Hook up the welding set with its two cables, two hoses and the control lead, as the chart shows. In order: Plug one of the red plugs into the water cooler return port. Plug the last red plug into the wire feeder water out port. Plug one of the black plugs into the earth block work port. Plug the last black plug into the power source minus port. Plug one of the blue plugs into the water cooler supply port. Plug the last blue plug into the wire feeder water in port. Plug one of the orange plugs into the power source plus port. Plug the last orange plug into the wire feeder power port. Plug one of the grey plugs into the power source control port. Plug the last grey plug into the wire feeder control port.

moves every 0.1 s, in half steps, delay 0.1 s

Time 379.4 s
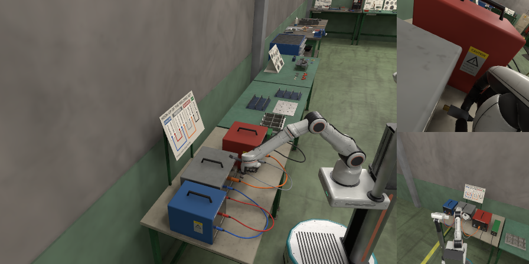C532 R568814622483598512548497588005t524547654i526582656m509565588r486561578l469560572e654696587

R498498504500500500500
Ri501492496
hold
hold
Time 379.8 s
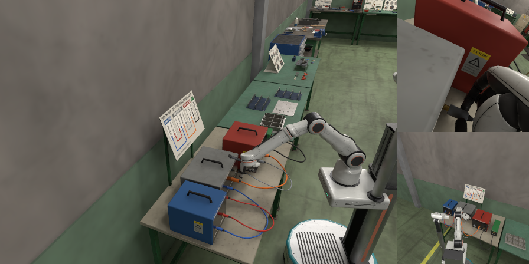C532 R567814623484598512548497588005t525547654i526582656m509565588r486561579l469560572e653697588

hold
R501498498
R498498495499502497500
R495498496
R493498501
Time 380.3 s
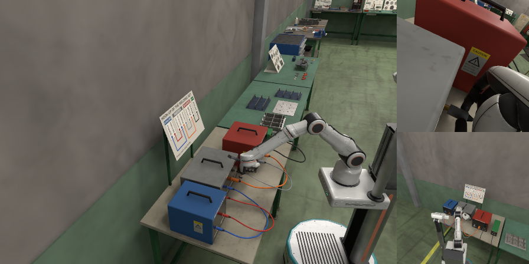C532 R566814622485598512548497587005t525547654i526582656m509565588r486561579l469560572e653698588

R493496506t501509496m500500501
R493498506
R493498506
R494498504
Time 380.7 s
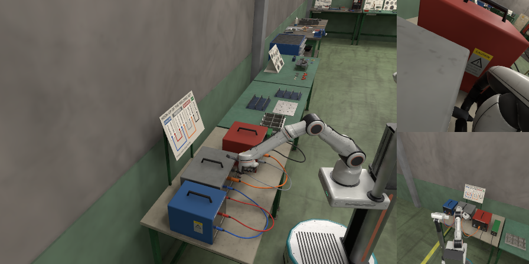C532 R564814623485598512549497587005t525547654i526582656m509565589r486561579l469560572e652699588

Rt501510496i502490495
R497498503t501512495i502488494
Rt502514494i503486493
Rt502516493i503484492
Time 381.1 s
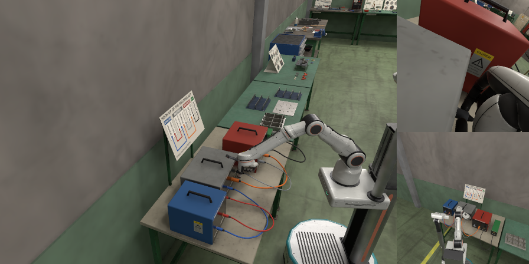C532 R564814623485598512549497587005t524547654i526582656m509565589r486561579l469560572e651700588

Rt503519491i504482490
R495496502t503520491i504481489
R490496502
R488496503i499480488
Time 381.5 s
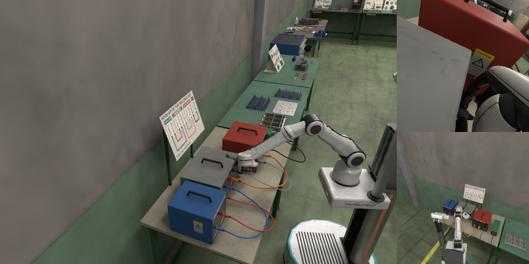C532 R564814623485598512549497587003t524549653i532582657m509565589r486561579l469560572e651700588

R488496503
R486494502
R483496503
R480496504
